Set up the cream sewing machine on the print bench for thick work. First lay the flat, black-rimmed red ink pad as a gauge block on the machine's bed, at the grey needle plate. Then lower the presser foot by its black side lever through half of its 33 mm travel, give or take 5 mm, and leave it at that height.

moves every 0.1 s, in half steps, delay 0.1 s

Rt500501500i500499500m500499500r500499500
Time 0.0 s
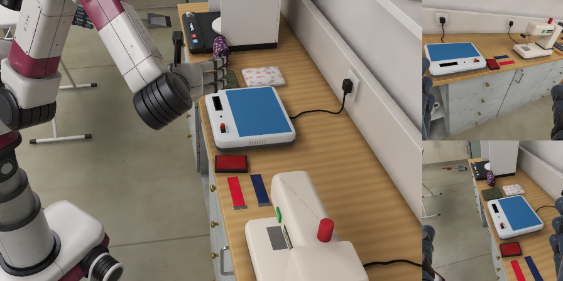C539 R486615455511532594599495490126t500425645i523574647m500574647r477574647e435556453 L395641571589523460463486408126t500576645i523426647m500426647r477426647e269598598

R502508504499500494500t500509500i500491500m500491500r500491500
R505520509498498486500t500512500i500488500m500488500r500488500
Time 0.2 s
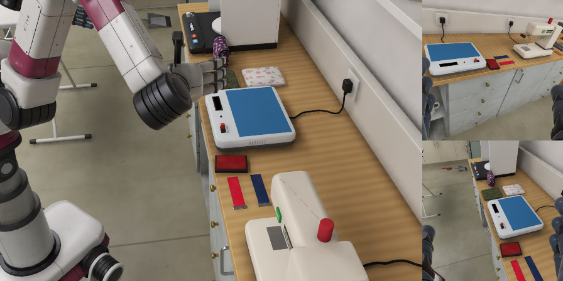C539 R486615455511532594599495490126t500426645i523573647m500573647r477573647e435556453 L395641571589523460463486408126t500576645i523426647m500426647r477426647e269598598

R509538517497496475500t500511499i500489499m500489499r500489499
R514554524497496465500t500508499i500490499m500490499r500490499
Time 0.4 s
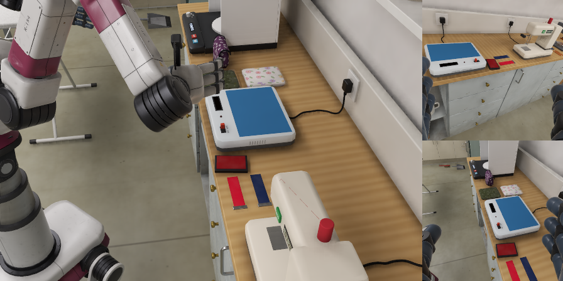C539 R487618457513532594599488491112t500434646i523563647m500563647r477563647e436556453 L395641571589523460463486408126t500576645i523426647m500426647r477426647e269598598

R518572532495494455500t500507500i500489500m500489500r500489500
R522586537492494445500t500506500i500488500m500488500r500488500e546526513
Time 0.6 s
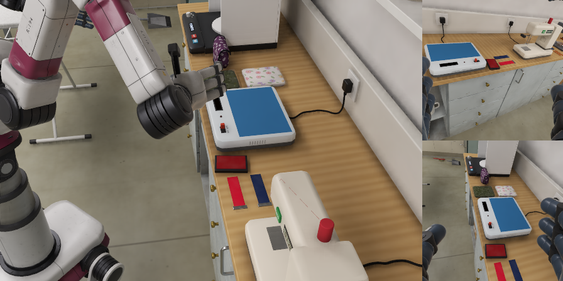C539 R489625460516531594596474493101t500438645i523558646m500558646r477558646e437557452 L395641571589523460463486408126t500576645i523426647m500426647r477426647e269598598

R522594543490494439500t500507500i500495500m500495500r500495500e553532516
R523598546488496434500t500507500i500495500m500495500r500495500e559540519
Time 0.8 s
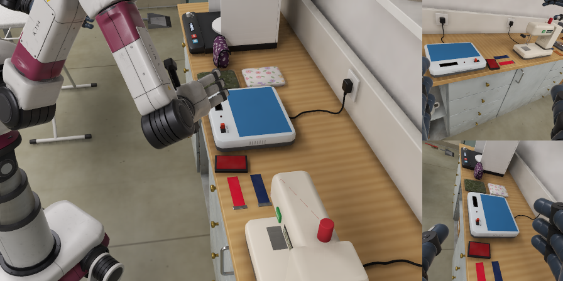C539 R491634464520530593589454496091t500442645i523550647m500550647r477550647e442559452 L395641571589524460463486408126t500576645i523426647m500426647r477426647e269598598

R521596545488496434500t500508499i500497500m500497500r500497500e562544515
R521596545488498434500t500501500e560548501
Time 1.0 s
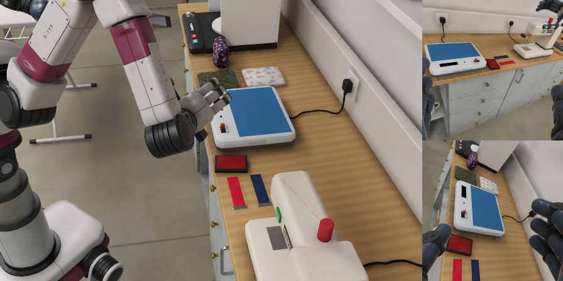C539 R494644469525529592575434500086t500445645i523549647m500549647r477549647e448563454 L395641571589524460463486408126t500576645i523426647m500426647r477426647e269598598

R520592549485502435500t500514500i500490500m500490500r500490500
R519590550485506435500t500504500i500499500m500499500r500499500
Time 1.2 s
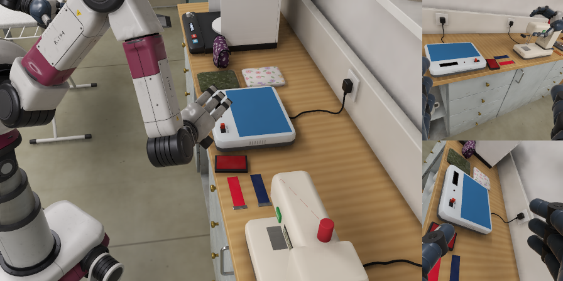C539 R496654474531526591558418504082t500448645i523547647m500547647r477547647e455569454 L395641571589524460463486408126t500576645i523426647m500426647r477426647e269598598

R516586554481508437500t500508500i500496500m500496500r500496500
R517586556474512439500t500499499i500504500m500504500r500504500
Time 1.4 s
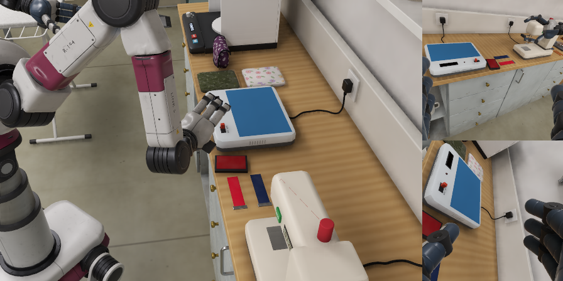C539 R498664479539523589537407507072t500453645i523543647m500543647r477543647e460574452 L395641571589524460463486408126t500576645i523426647m500426647r477426647e269598598

R517582559468516444500i500503500m500503500r500503500
R515576562461518449500
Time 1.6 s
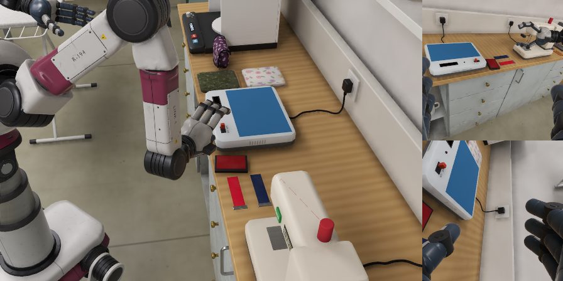C539 R500673485548522585517403516073t500454645i523544647m500544647r477544647e466580451 L395641571589524460463486408126t500576645i523426647m500426647r477426647e269598598

R510568561453520460500t500498500
R506560561444522471500
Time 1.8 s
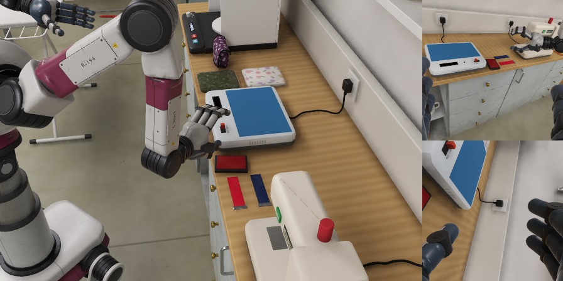C539 R502681491558525578502404529076t500453645i523546647m500546647r477546647e470586454 L395641571589524460463486408126t500576645i523426647m500426647r477426647e269598598

R499550556438520485500
R492544549435518495500
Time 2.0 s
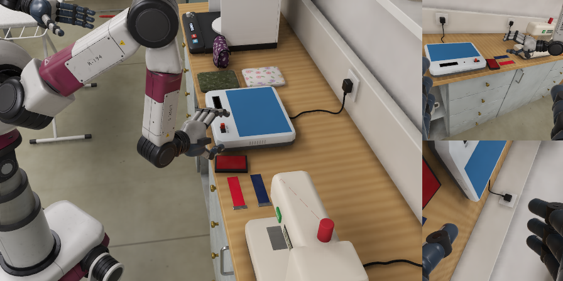C539 R503687497566535567497413549077t500452645i523546647m500546647r477546647e470588462 L395641571589524460463486408126t500576645i523426647m500426647r477426647e269598598

R481538541435516505500
R474532533434516512500
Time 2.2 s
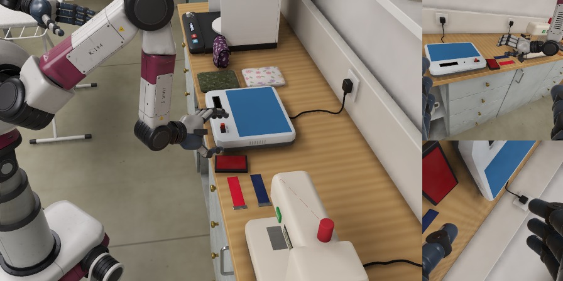C539 R502692502570548553500426568077t500452645i523546647m500546647r477546647e466586476 L395641571589524460463486408126t500576645i523426647m500426647r477426647e269598598

R470530522438518520500
R468530515443518524500
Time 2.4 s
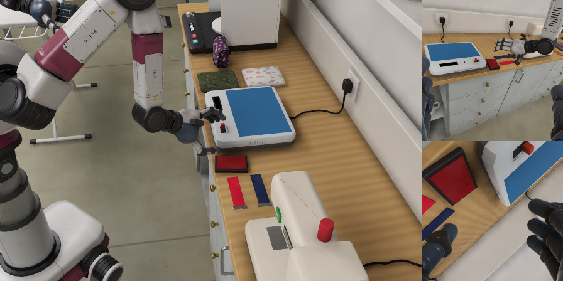C539 R499696504569562536507444583077t500452645i523547647m500547647r477547647e456582491 L395641571589524460463486408126t500576645i523426647m500426647r477426647e269598598

R470530509451516527500
R478532505459512526500
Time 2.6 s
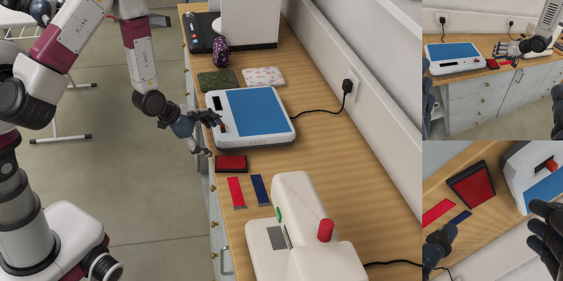C539 R496700505565574519517462591077t500452645i523547647m500547647r477547647e444580503 L395641571589524460463486408126t500576645i523426647m500426647r477426647e269598598

R489530504470506522500e463512537
R498524503478502518500
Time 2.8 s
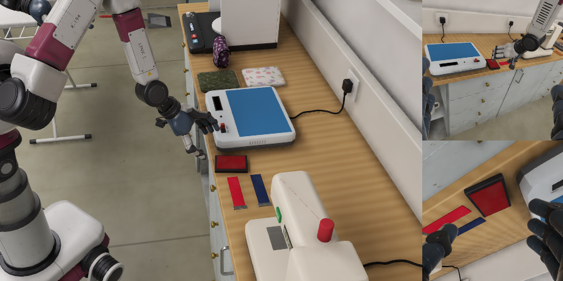C539 R493704505558581506523477594077t500452645i523547647m500547647r477547647e436581510 L395641571589524460463486408126t500576645i523426647m500426647r477426647e269598598

R500516500489500511500
R500506500496500505500
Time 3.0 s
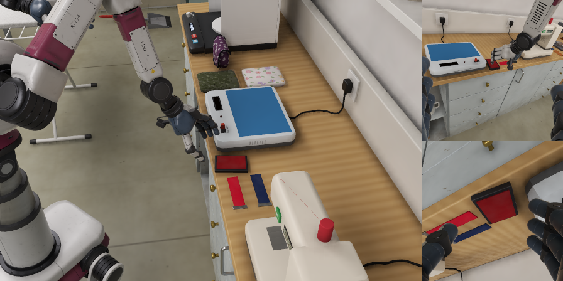C539 R493706505553585500525484596077t500452645i523547647m500547647r477547647e434582513 L395641571589524460463486408126t500576645i523426647m500426647r477426647e269598598

hold
hold
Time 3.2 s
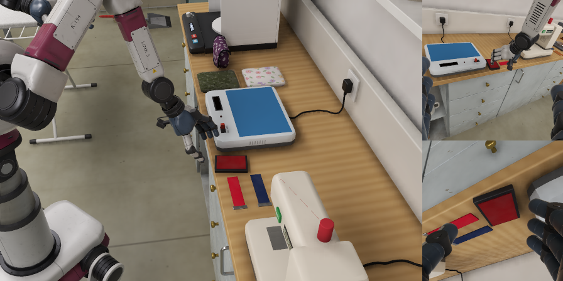C539 R493706505552585500525485596077t500452645i523547647m500547647r477547647e434583513 L395641571589523460463486408126t500576645i523426647m500426647r477426647e269598598

Rt500502500i500503500m500503500r500503500
Rt500522500i500512500m500512500r500512500
Rt500525500
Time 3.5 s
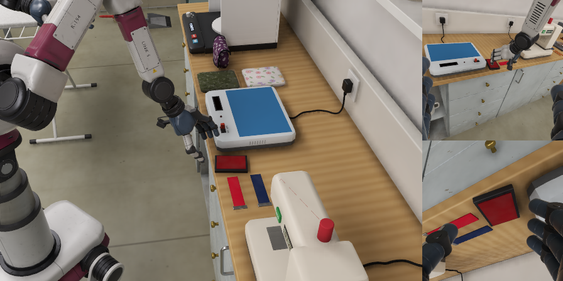C539 R493706505552585500525485596078t500452645i523547647m500547647r477547647e434583513 L395641571589523460463486408126t500576645i523426647m500426647r477426647e269598598

Rt500523500i500510500m500510500r500510500
Ri500508500m500508500r500508500
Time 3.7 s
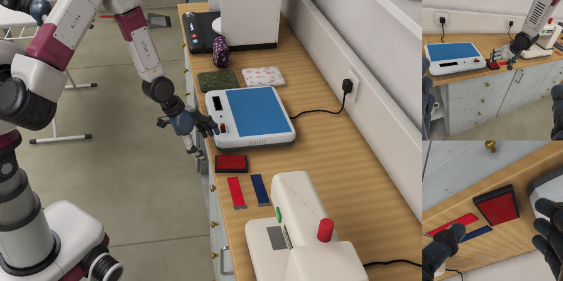C539 R493706505552585500525485596075t500461645i523553647m500553647r477553647e434582513 L395641571589523460463486408126t500576645i523426647m500426647r477426647e269598598

Ri500508500m500508500r500508500
hold
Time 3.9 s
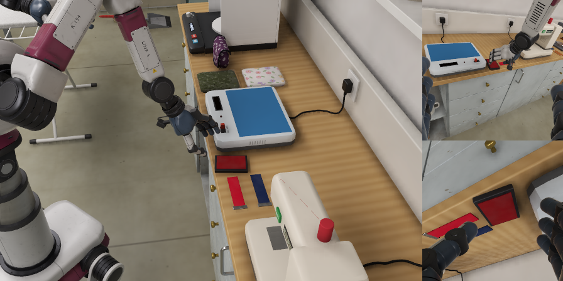C539 R493706505552585500525485596067t500476645i523560647m500560647r477560647e434582513 L395641571589523460463486408126t500576645i523426647m500426647r477426647e269598598

hold
hold
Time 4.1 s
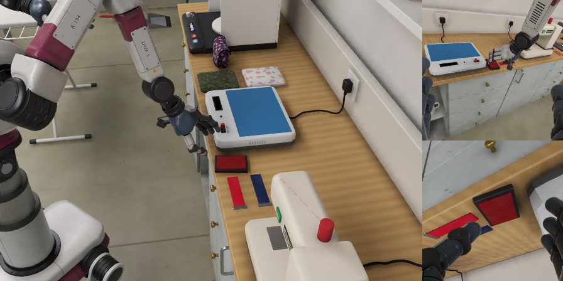C539 R493706505552585500525485596069t500479645i523565647m500565647r477565647e434582513 L395641571589523460463486408126t500576645i523426647m500426647r477426647e269598598

hold
R509502495500500497500
R520506490499500494500
R531510486499500492500
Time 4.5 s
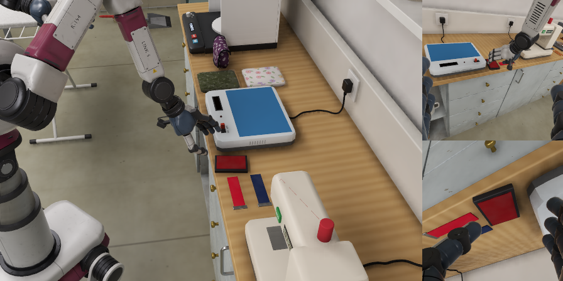C539 R494706505553585500525485596069t500479645i523565647m500565647r477565647e435583513 L395641571589523460463486408126t500576645i523426647m500426647r477426647e269598598

R540516485499502492500
R545522485500502490500
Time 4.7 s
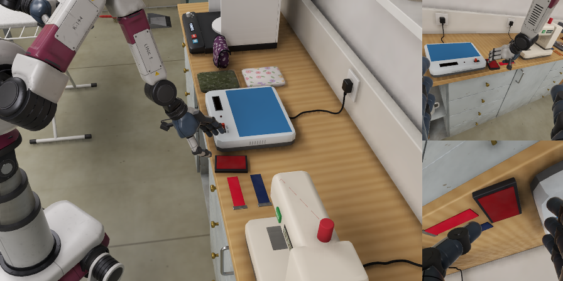C539 R497707503555583499525485596069t500479645i523565647m500565647r477565647e437585514 L395641571589524460463486408126t500576645i523426647m500426647r477426647e269598598

R548528484500500487500
R541538489500500487500
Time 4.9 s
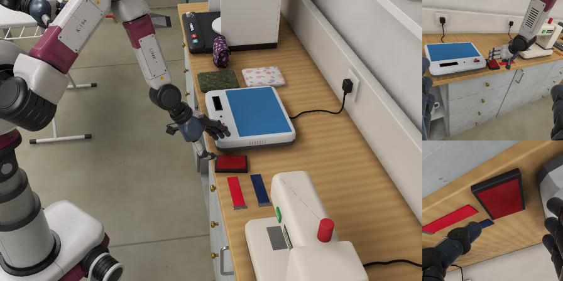C539 R501710502558582499525484595069t500478645i523565647m500565647r477565647e440588514 L395641571589523460463486408126t500576645i523426647m500426647r477426647e269598598

R533544493500500490500
R521544496
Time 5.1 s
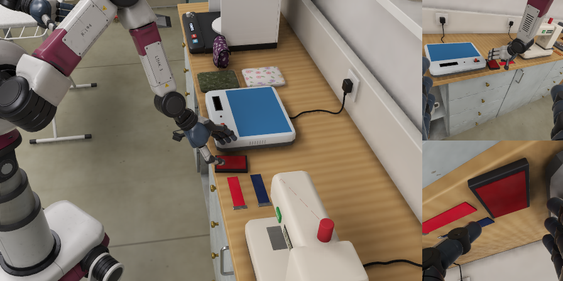C539 R505712501561579499524483596069t500478645i523565647m500565647r477565647e443594515 L395641571589524460463486408126t500576645i523426647m500426647r477426647e269598598

R511540499
R503530500501500498500
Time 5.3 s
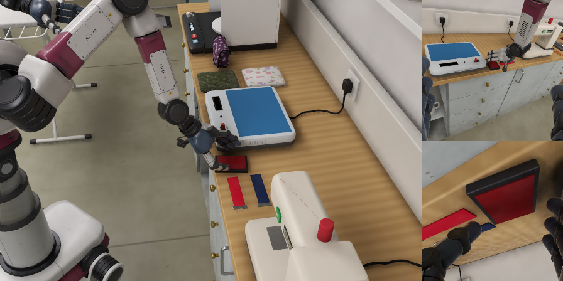C539 R509718500563578499524483596069t500478645i523565647m500565647r477565647e446599517 L395641571589524460463486408126t500576645i523426647m500426647r477426647e269598598

R500520500
hold
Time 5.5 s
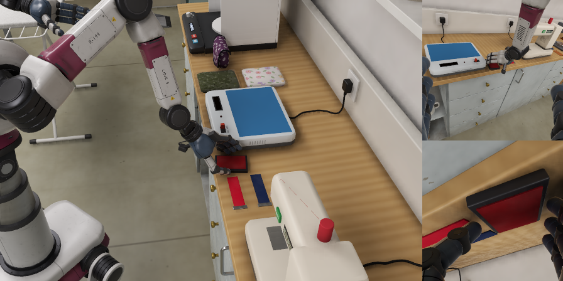C539 R509721500563578499524482596069t500478645i523565647m500565647r477565647e447603517 L395641571589524460463486408126t500576645i523426647m500426647r477426647e269598598

R500504500
Rt500503498
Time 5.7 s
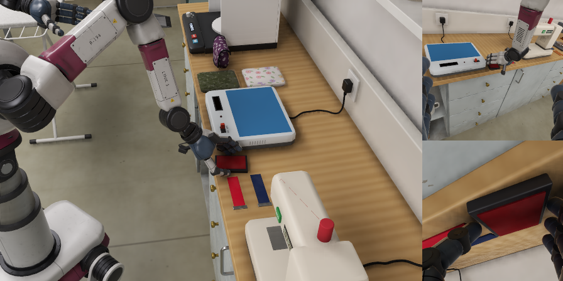C539 R509722500564577499524482595069t500479645i523565647m500565647r477565647e448604518 L395641571589523460463486408126t500576645i523426647m500426647r477426647e269598598

Rt500505497
Rt500507495
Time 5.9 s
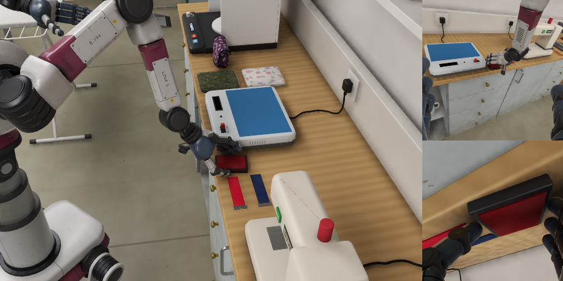C539 R509723500564577499524482595067t500480644i523566647m500565647r477565647e448604518 L395641571589523460463486408126t500576645i523426647m500426647r477426647e269598598

Rt500501500i500488502
Rt500506502i500483503
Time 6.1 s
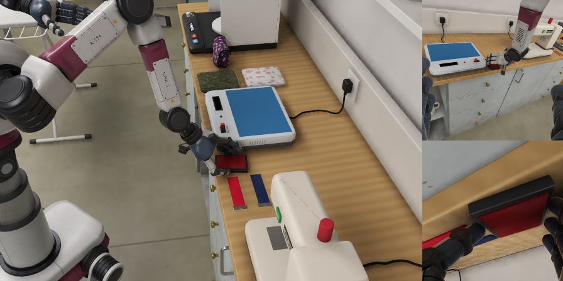C539 R509723500564577499524482595064t500483642i523566647m500565647r477565647e448604518 L395641571589524460463486408126t500576645i523426647m500426647r477426647e269598598

Rt500508503i500479503
Ri500479503
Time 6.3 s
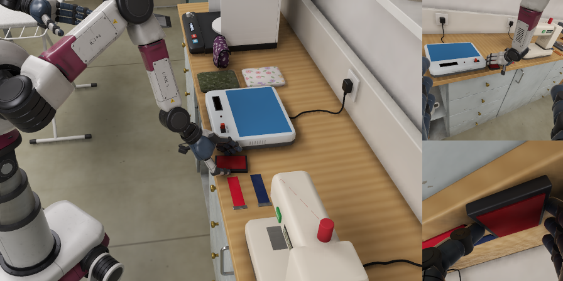C539 R509723500564577499524482595065t500482643i523562647m500565647r477565647e448604518 L395641571589523460463486408126t500576645i523426647m500426647r477426647e269598598

hold
Rt500509498i500479502
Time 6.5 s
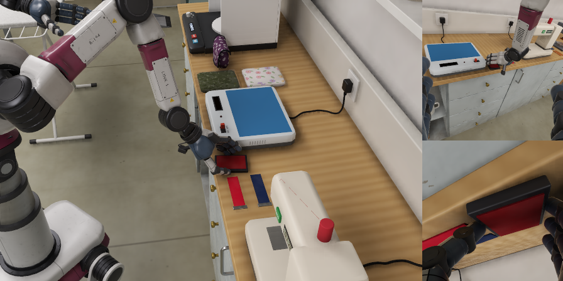C539 R509722500564577499524482595064t500483646i523562648m500565647r477565647e447604518 L395641571589523460463486408126t500576645i523426647m500426647r477426647e269598598

hold
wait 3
R503486500
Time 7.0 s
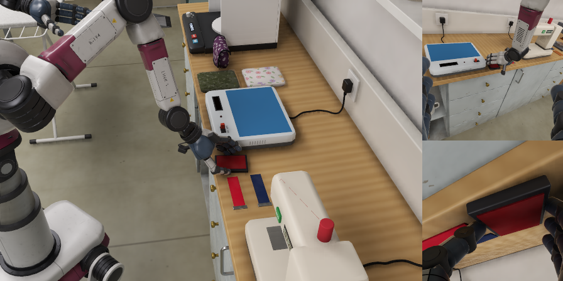C539 R509722500564577499524482595064t500483647i523562648m500565647r477565647e447604518 L395641571589523460463486408126t500576645i523426647m500426647r477426647e269598598

R501468498
R501442488
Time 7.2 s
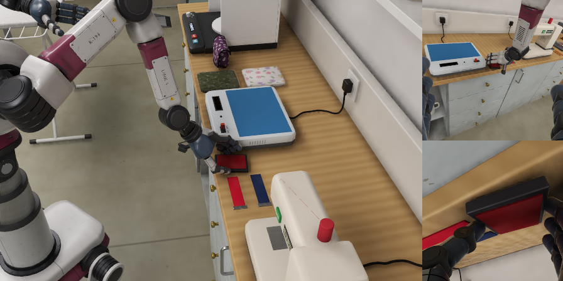C539 R509720500563577499524482595065t500482647i523561648m500565647r477565647e447603518 L395641571589524460463486408126t500576645i523426647m500426647r477426647e269598598

R503426474
R508426448500498500500
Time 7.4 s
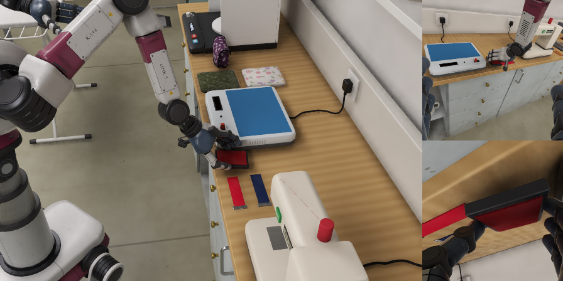C539 R509714498564577499523482595066t500482648i523561648m500565647r477565647e446598516 L395641571589523460463486408126t500576645i523426647m500426647r477426647e269598598

R515440420500496500500
R520458401500494500500
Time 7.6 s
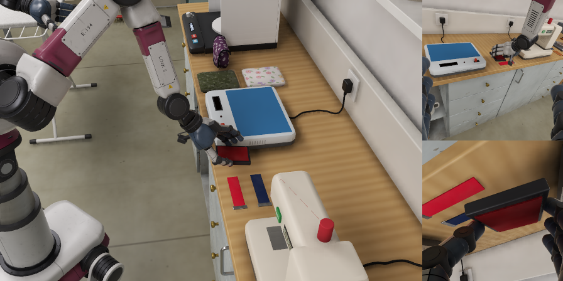C539 R510706492564577500523482596066t500482648i523561648m500565647r477565647e446590510 L395641571589523460463486408126t500576645i523426647m500426647r477426647e269598598

R519474392500492500500
R518484390500492500500e558476388
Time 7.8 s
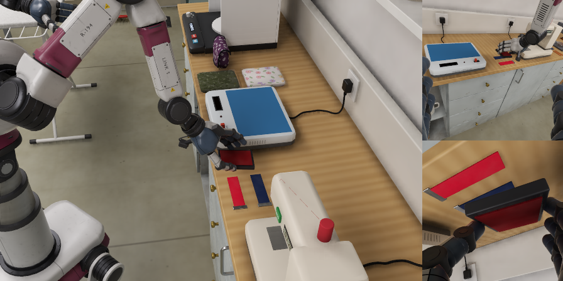C539 R512702481563577501520482596066t500482648i523561648m500565647r477565647e451584500 L395641571589523460463486408126t500576645i523426647m500426647r477426647e269598598

R519492388500494500500e553484384
R518498387500496500500e545492385
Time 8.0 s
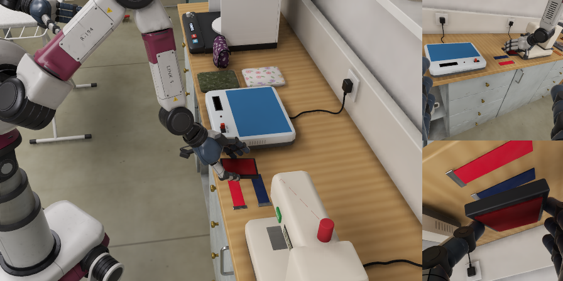C539 R514701469563577503517482597066t500482648i523561648m500565647r477565647e457581488 L395641571589523460463486408126t500576645i523426647m500426647r477426647e269598598

R517502388498494499500
R517502388498494499500
